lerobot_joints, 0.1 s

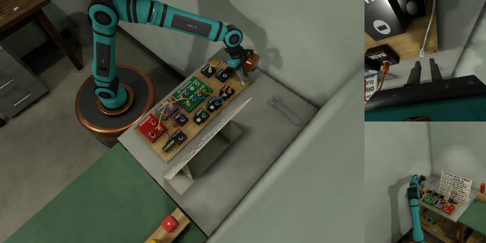R joints -54 16 96 -28 48 59, 605 614 53, 51 9 -86, -18 98 0, 23. Camera 1059 23 1019, -39 18 -90, 55 84 -7
{"j1.pos": -54.0, "j2.pos": 15.7, "j3.pos": 96.0, "j4.pos": -28.4, "j5.pos": 48.3, "j6.pos": 59.0, "grip.pos": 21}

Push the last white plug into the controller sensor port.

{"j1.pos": -54.8, "j2.pos": 17.0, "j3.pos": 95.0, "j4.pos": -31.9, "j5.pos": 52.2, "j6.pos": 69.3, "grip.pos": 21}
